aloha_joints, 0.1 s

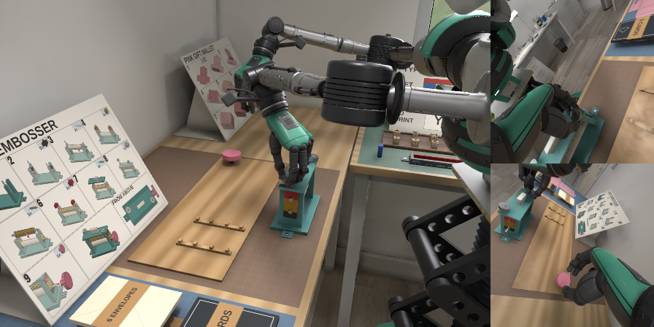R joints 70 67 -46 86 104 -78 -47, 551 -341 913, 0 1 -100, 50 87 1, 28, tips 15 25 124, 23 69 126, 6 68 126, -10 40 66, -21 39 60. L joints 106 0 -102 67 113 -115 -158, 456 -7 865, -1 -1 -100, 70 -71 0, 15, tips 10 -32 124, 24 -65 126, 6 -59 125, -10 -41 63, -21 -39 57. Torso joints 182. Base. Camera 459 859 1295, 9 -90 -42, -99 -10 1
[1.852, 0.008, -1.784, 1.175, 1.969, -2.003, -2.756, 0.16, 0.010, -0.032, 0.124, 0.024, -0.065, 0.126, 0.006, -0.059, 0.125, -0.010, -0.041, 0.063, -0.021, -0.039, 0.057, 1.222, 1.167, -0.803, 1.494, 1.817, -1.353, -0.827, 0.30, 0.015, 0.025, 0.124, 0.023, 0.069, 0.126, 0.006, 0.068, 0.126, -0.010, 0.040, 0.066, -0.021, 0.039, 0.060, 0.182, 0.000, 0.000, 0.000]

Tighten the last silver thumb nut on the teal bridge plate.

[1.849, 0.013, -1.786, 1.167, 1.966, -2.003, -2.759, 0.00, 0.012, -0.035, 0.123, 0.024, -0.063, 0.125, 0.006, -0.059, 0.125, -0.010, -0.041, 0.062, -0.021, -0.040, 0.055, 1.224, 1.163, -0.804, 1.491, 1.815, -1.354, -0.827, 0.29, 0.014, 0.024, 0.124, 0.023, 0.069, 0.126, 0.006, 0.068, 0.126, -0.010, 0.040, 0.066, -0.021, 0.039, 0.060, 0.182, 0.000, 0.000, 0.000]
